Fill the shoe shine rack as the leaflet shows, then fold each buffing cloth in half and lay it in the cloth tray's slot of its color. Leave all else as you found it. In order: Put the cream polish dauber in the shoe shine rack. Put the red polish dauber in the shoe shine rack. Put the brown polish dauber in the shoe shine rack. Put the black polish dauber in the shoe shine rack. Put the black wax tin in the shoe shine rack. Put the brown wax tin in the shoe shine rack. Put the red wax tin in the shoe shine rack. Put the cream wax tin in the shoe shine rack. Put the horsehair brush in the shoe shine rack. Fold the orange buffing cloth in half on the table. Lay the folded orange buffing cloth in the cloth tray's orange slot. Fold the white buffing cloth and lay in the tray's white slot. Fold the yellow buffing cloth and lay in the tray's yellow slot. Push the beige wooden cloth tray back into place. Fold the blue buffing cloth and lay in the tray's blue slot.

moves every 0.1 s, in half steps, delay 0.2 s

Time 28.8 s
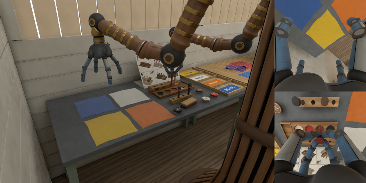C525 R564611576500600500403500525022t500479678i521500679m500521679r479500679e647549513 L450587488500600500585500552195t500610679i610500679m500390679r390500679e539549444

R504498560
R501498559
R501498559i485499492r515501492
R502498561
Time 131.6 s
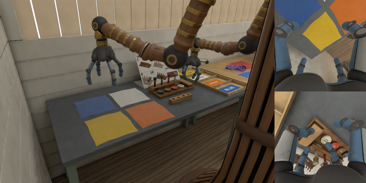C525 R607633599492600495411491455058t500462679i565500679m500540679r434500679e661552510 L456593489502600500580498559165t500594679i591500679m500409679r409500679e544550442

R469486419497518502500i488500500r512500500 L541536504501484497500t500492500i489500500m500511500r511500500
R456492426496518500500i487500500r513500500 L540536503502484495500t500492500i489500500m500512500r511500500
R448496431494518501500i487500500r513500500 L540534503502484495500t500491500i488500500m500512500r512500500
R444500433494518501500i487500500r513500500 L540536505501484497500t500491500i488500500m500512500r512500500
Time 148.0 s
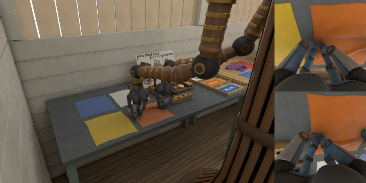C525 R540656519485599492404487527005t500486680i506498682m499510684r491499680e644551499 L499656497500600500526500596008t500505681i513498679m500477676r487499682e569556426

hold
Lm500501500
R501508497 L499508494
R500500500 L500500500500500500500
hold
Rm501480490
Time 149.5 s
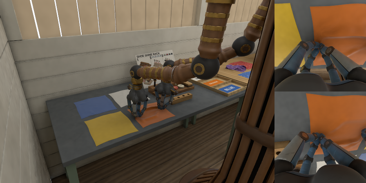C525 R539656519485598492405487527005t500486679i506498682m499511684r491498679e645551499 L499656497501600500526500596002t500503680i513497679m500481674r488496682e569556426

R502486499t500505498i491502496m501486494r506501497 L503486501
R503484501t500506497i489502495m501485493r508501496 L503484501
R503484501t500507496i488502494m501484492r509501495 L503484498
R502484499t500508496i486502493m501483492r510502494 L503486498
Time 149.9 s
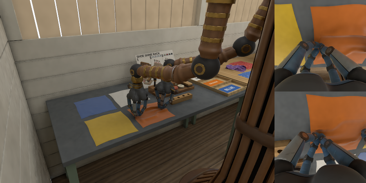C525 R539653519485598492405487527005t500485680i507498682m499510684r490498680e646551499 L499653497501600500526500596002t500503680i513496679m500481674r488496682e570556425

R502484499t500509496i485502493m501482492r511502494 L502484499t500496494
R504484500t500510495i484503492m501481491r512502493 L502482499
R503484501i483503491 L502484499t500495495
R502484499i487502489m501484488r513502493 L503484501t500494496
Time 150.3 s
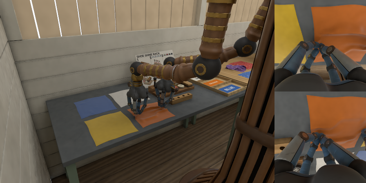C525 R540649519485598492405487527005t500486680i507498682m499510684r491498679e647552498 L499649497501600500526500596004t500505678i513498679m500481674r488498682e571556425

R502486499 L503484501
R502488499 L502488499
R502492499m500483489 L500490500
R503494501i486500492
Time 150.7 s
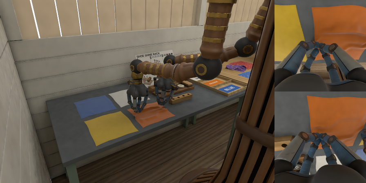C525 R539647519485598492405487527005t500487679i508500680m500512682r492500679e648552498 L499647497501600500526500596004t500505678i513498679m500481674r488498682e571556424

L503496501
hold
hold
hold
R503498498500502500500t500504497i491500494m500487492r507500495 L502496499500504500500t500498498i493502496m500498501r513502493
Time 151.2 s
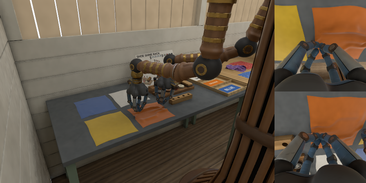C525 R539646519485598492405487527005t500487679i508500680m500512682r492500679e648552498 L499646497501600500526500596004t500505678i513498679m500481674r488498682e571556424

R503498498500504500500t500490499i509500498m500505496r490500499 L501496497500510500500t500514501i508502499m500489503r495502497
R502498499502506499500t500478501i529500500m500526498r467500503 L498496497500516500500t500534503i526502500m500478504r477502497
R503498501501508497500t500471501i536501502m500531499r470501502 L497498495500520500500t500532501i531500501m500477504r475500497
R504498500499510498500t500478500i529501500m500527500r473500500 L497496495500526500500t500522498m500484502r472500500
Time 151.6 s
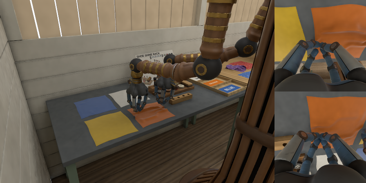C525 R539646519485599493405488530021t500477679i516499678m500517679r482500678e648552498 L498646496501600500533500594029t500519680i520500677m500471677r483500679e571556424

R504498500499510498500 L494496494500530500500t500511498
R505498497499512498500 L494496494500530500500
R503498498501512497500r497500500 L495496496500530500500
R504498500501512497500 L495496496501530502500
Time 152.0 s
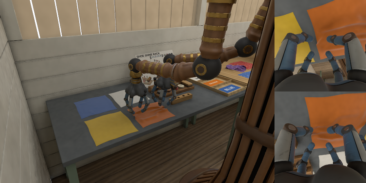C525 R540646519486599493408490537069t500455679i544500679m500544679r456500679e648552498 L497645495501600500553499585068t500543679i544500679m500455679r456500679e570556425

R504498500502512499500 L494496494501530502500
R504498500500512500500 L495496491500530500500
R504498500499510498500 L493494492500528500500
R503496501501510497500 L494496494500528500500
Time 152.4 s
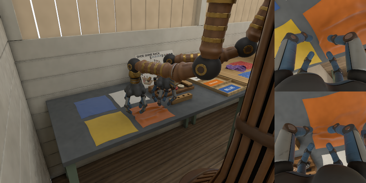C525 R540646519487599495412491546069t500455679i545500679m500544679r456500679e648552497 L495645494501600500571499570069t500544679i545500679m500455679r455500679e570556424

R503496501501512497500 L494496494498530501500
R504496500499512498500 L494496494498530501500
R504498500499512498500 L494496494500530500500
R503498498501512497500 L494496494500530500500
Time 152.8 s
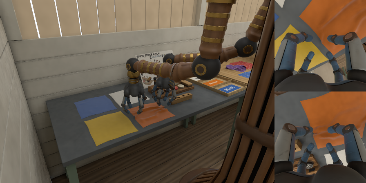C525 R541645520489599496416492553069t500455679i545500679m500544679r456500679e647552497 L493644493501600500585500552069t500544679i545500679m500455679r455500679e570556425

R503496498501512497500 L494496494500530500500
R504496500500510500500 L494496494500530500500
R504498500500510500500 L494496494500528500500
R503500498501512497500 L494496494500528500500
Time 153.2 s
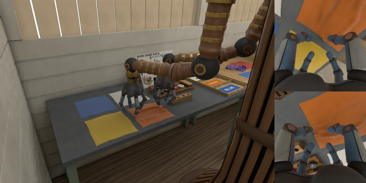C525 R541645520490599497421494561069t500455679i545500679m500544679r456500679e647552497 L491644491501600500596499528069t500544679i545500679m500455679r455500679e569556425

R503498498501512497500 L494496494500530500500
R504498500499512498500 L494494494501530502500
R505498502499512498500 L495494496501530502500
R504498500501512497500 L497496495500530500500
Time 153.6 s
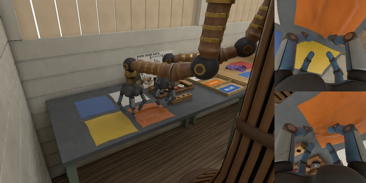C525 R541645520491600498427495568069t500455679i545500679m500544679r456500679e647551497 L489643491501600500600499508069t500544679i545500679m500455679r455500679e569556425

R504498500501510497500 L494496494500530500500
R503496501501510497500 L494496494500530500500
R502496499502512499500 L494496494498530501500
R502498499500512500500 L494496494498528501500
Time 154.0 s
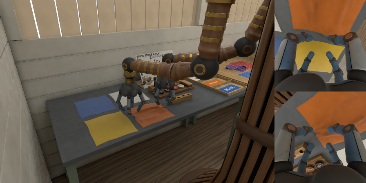C525 R542645520493600499432496574069t500455679i545500679m500544679r456500679e646551497 L488643489501600500599499485069t500544679i545500679m500455679r455500679e568556425

R504498500499512498500 L494496494500528500500
R504498500499512498500 L494496494500530500500
R504498500501510497500 L494498494500530500500
R504498500501510497500 L494498494500530500500
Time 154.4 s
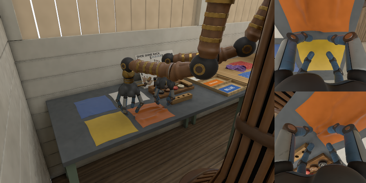C525 R542645520494600499441497580069t500455679i545500679m500544679r456500679e646551497 L486642488500600499592499460069t500544679i545500679m500455679r455500679e568556426

R503498501499512498500 L494498494500530500500
R504498500499512498500 L494498494500530500500
R504496500501512497500 L494498494501530502500
R504496500501512497500 L494498494501528502500
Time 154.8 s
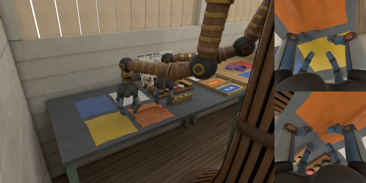C525 R543644520496600500448498585069t500455679i545500679m500544679r456500679e645551497 L484642487501600500580499439069t500544679i545500679m500455679r455500679e567556426

R505496502502512499500 L494498494500528500500
R504498500500512500500 L494500494500530500500
R504498500499512498500 L494500494500530500500
R504498500501510497500 L494500494498530501500
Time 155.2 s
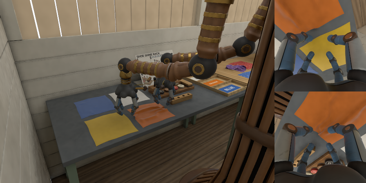C525 R543644520497600500455498589069t500455679i545500679m500544679r456500679e644551497 L482643486500600500566500425069t500544679i545500679m500455679r455500679e567556426

R504498500501510497500 L494498494498530501500
R503498498499512498500 L494498494500530500500
R503498498499512498500 L494500494501528502500
R503498498501510497500 L497500495501524502500
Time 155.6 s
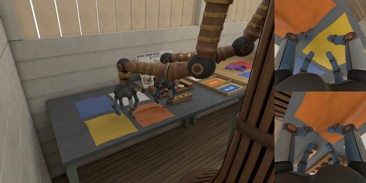C525 R543644520499600500463499593069t500455679i545500679m500544679r456500679e643551497 L480643485500600499546499411069t500544679i545500679m500455679r455500679e566556427

R503496501502508499500 L500500496500520500500
R503496501500504500500 L500498496500514500500
R504498500500502500500 L499498498500508500500
R502500499500502500500
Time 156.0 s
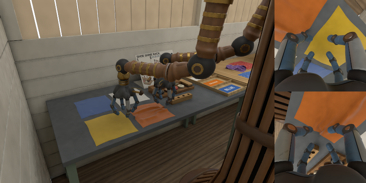C525 R544644520500600501469500595069t500455679i545500679m500544679r456500679e643550497 L479643484500600500532500405069t500544679i545500679m500455679r455500679e566556427

R502500499 L502498499
hold
hold
Ri501500501m500501500r499500500
Rt500491503i515500504m500510503r486500504
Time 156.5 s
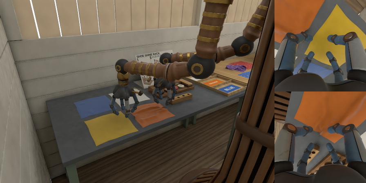C525 R544644520501600501470500595069t500455679i545500679m500544679r456500679e643550497 L479643484500600500531500405069t500544679i545500679m500455679r455500679e566556427

Rt500474505i540500506m500530505r453500505
Rt500454504i572500495m500550503r424500493
Rt500447498i574500483m500553497r419500477
Rt500465495i551500481m500537494r444500475
Rt500480495i524500487r472500482
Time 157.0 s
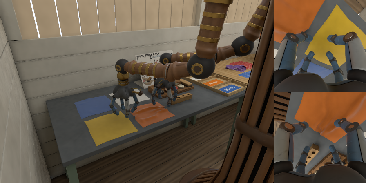C525 R544644520501600501470500595145t500418684i599500683m500583685r397500681e643550497 L479643484500600500531500405069t500544679i545500679m500455679r455500679e566556427

Ri516500489r489500491
Ri513500490
Rm500501500
Rt500501500 Lt500501500r499500500
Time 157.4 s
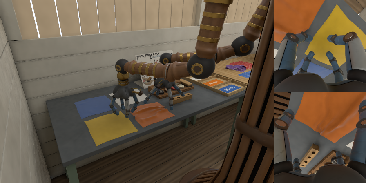C525 R544644520501600501470500595195t500389679i642500661m500609679r355500658e643550497 L479643484500600500531500405069t500544679i545500679m500455679r455500679e566556427

Ri501500499 Lt500510503i514500503m500491503r486500503
Lt500527505i547500504m500470505r453500504
Lt500546504i576500493m500450503r424500493
Lt500553498i581500477m500447497r419500478
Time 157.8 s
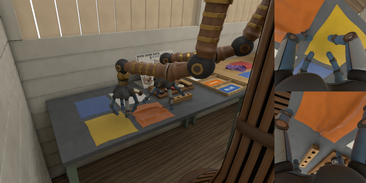C525 R544644520501600501470500595195t500390679i645500658m500610679r354500657e643550497 L479643484500600500531500405081t500551681i553500681m500450681r447500681e566556427

Ri502500498 Lt500535495i556500475m500463494r444500475
Lt500520495
Li510500492
Lr495500496
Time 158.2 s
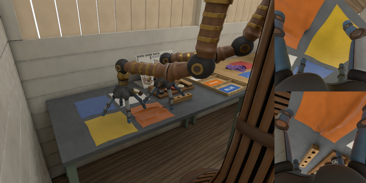C525 R544644520501600501470500595195t500390679i644500659m500610679r354500657e643550497 L479643484500600500531500405192t500606680i640500663m500394680r360500663e566556427

Lt500499500
Rt500504500i502500498m500497500 L504498500t500492500m500504500
Rt500509500m500491500 L505500502t500487500m500509500
R502500499t500512500m500488500 L509500504500502500500t500488500m500512500
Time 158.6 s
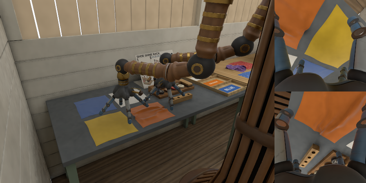C525 R544644520501600501470500595195t500390679i644500659m500610679r354500657e643550497 L479643484500600500531500405195t500610679i643500660m500391679r355500659e566556427

R501504497500502500500t500510500m500489500 L516500507t500491500m500512500
R500508496500504500500t500507500m500489500 L519502510500502500500t500494500m500511500
R499508494t500505500m500489500 L522504511500504500500t500496500m500512500
R499508494500504500500t500505500m500489500 L525506511500504500500t500495500m500512500
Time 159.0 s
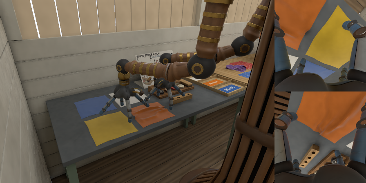C525 R543645520501600501470500596172t500404679i643500660m500596679r354500657e642550497 L481644485500600500530500405170t500595679i643500660m500405679r354500658e566556427

R500508496t500506500m500489500 L527506512501504502500t500494500m500512500
R500508496501504502500t500507500m500489500 L527506512501504502500t500492500m500512500
R500508496501504502500t500508500m500489500 L527504515500504500500t500492500m500512500
R502510495500504500500t500508500m500489500 L527504515500504500500t500492500m500512500
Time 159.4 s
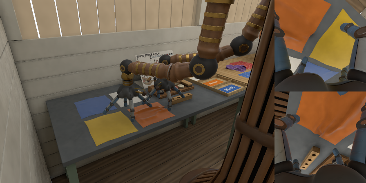C525 R542647519501600501474499596149t500412679i643500660m500581679r354500657e641550497 L487646488499600500526500404145t500587679i643500660m500422679r354500658e569556425

R500510496498504501500t500508500m500488500 L527506512500504500500t500492500m500512500
R500510496t500508500m500488500 L526506510t500492500m500512500
R501508497500502500500t500508500m500488500 L526504513500502500500t500491500m500512500
R503508498t500508500m500488500 L526504513t500492500m500512500
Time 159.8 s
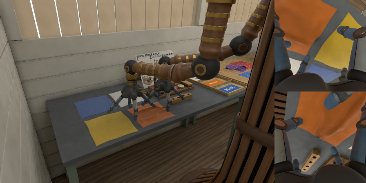C525 R542650518501600500476500597128t500421679i643500660m500569679r354500657e640549497 L492647491500600499524499403124t500578679i643500660m500434679r354500658e570556424

R504508500t500509500m500488500 L525506511t500489500m500512500
R503510501t500511500m500488500 L522510511t500488500m500505500
R503510501t500512500m500494500 L516516507t500488500m500505500
R502510499t500512500m500495500 L511522503t500487500m500503500
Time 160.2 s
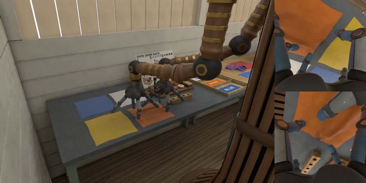C525 R542652518501600500477500597102t500432679i643500660m500554679r354500657e639549498 L497649494499600499524499403097t500566679i643500660m500449679r354500658e571556423

R502508499t500513500 L505520502t500498499
R502504499t500502499m500496499 L503516501t500496498i501500499m500508498r502500502
R502504499t500504499i500500499m500492498r504500503 L502510499t500496500i503500497m500501500r500500499
Rt500504500i503500497m500501500r500501500 L503506498t500496500m500499500
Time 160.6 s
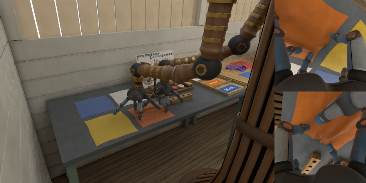C525 R542654518501600500477500597080t500448679i643500660m500548679r354500657e638549498 L498654495500600499523499403083t500555679i643500660m500452679r354500658e570556424

R503500501t500505499i503500498m500498499r500500501 L503502498t500497501r499500499
Rt500501500i505500495m500504501r498500498 Lt500499500m500501500r497500497
Rt500501500 Lt500496499i501500499m500508498r498500498
Rr499500499 Lt500499500i503500497m500501500r497500497
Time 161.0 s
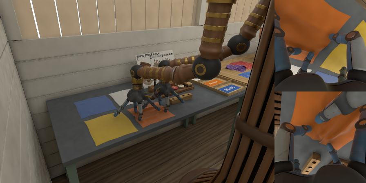C525 R542655518501600500477500597074t500452678i643500660m500545678r354500657e637548498 L498655495500600499523499403077t500550679i643500661m500453679r358500661e570556424

Rr495500496 Lt500499500i505500496m500497500r495500496
R502502499r495500496 L502500499i505500496m500495501r495500496
R502504499r498500498 L502504499r495500496
R502504499 L502504499
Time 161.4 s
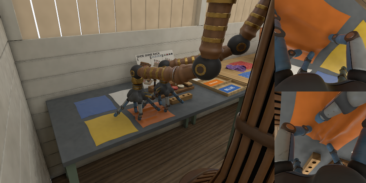C525 R542655518501600500477500597076t500452679i646500657m500547679r355500658e637548498 L498655495500600499523499403074t500548679i644500659m500454678r356500660e570556424

R503504498r499500499 L503504501r499500499
R504506500 L503504501
R504506500 L502504499
R504504500 L503504498
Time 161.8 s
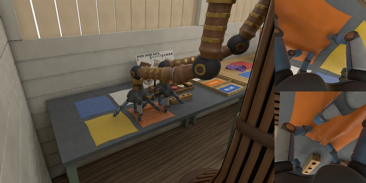C525 R542656518501600500477500597076t500452679i646500657m500547679r356500659e637548498 L498656495500600499523499403075t500548679i645500659m500453679r354500657e570556425

R503506498 L503506498
Lm500498501
hold
Rt500500501m500501501
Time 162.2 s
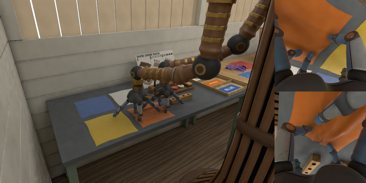C525 R542657518501600501477500597075t500452679i646500657m500547678r355500659e636548498 L498657495499600500523500403075t500548679i645500659m500453678r354500657e570556425

Lm499498502
Lt500499501
Lm499497502
hold
Rm500501501
Lt500499500m499496501
Rt500503500m500498501r499500499 Lt500495500m499501501
Rt500505500m500496500 Lt500494499m500504500
Rm500495500 Lt500498499
Rt500501500 Lm500505500
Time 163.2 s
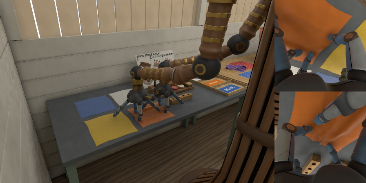C525 R542656518501600500477500597074t500453679i646500657m500547679r356500659e636548498 L498656495499600500523500403073t500546680i645500659m500454679r354500657e570556425

Rt500504499i499500501m500495499 Lt500498499m500502499
Rt500508497i496500503m500490497r501500501 Lt500494499i500501500m500506499r503500502
Rt500510497i493500506m500488496r506500505 Lt500490498i495500504m500510497r507500506
Ri492500506r509500508 Li491500507r508500506
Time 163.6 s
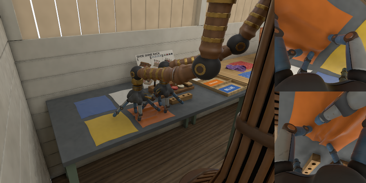C525 R542657518501600500477500597071t500454679i645500658m500545679r356500660e636548498 L498657495499600500523500403071t500545679i644500659m500455678r354500658e570556425

Ri492500506r509500507 L504506495t500494498i490500508m499509497r508500506
Rt500506499i492500506m500497500r508500506 Lt500495499i494500505m499506499r508500506
Rt500506499i492500505m500498500r506500504 Lt500496499i497500502r508500505
Ri492500505m500498500 Lt500496499r508500505
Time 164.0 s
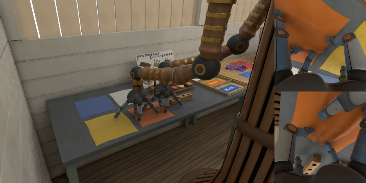C525 R542657517501600500477501597056t500459678i635500666m500535675r368500669e636548498 L498657494500600499524499403053t500538677i632500669m500465676r364500665e570556425

Rt500506499i492500505m500497500 Lt500495499i498500501m500502500r508500505
Ri493500504 Li497500502r508500505
Rt500506499i493500504r497500498 Lt500495499i496500502m500502499r508500505
Ri493500504m500497500 Lt500496499i496500502m500502499r509500504
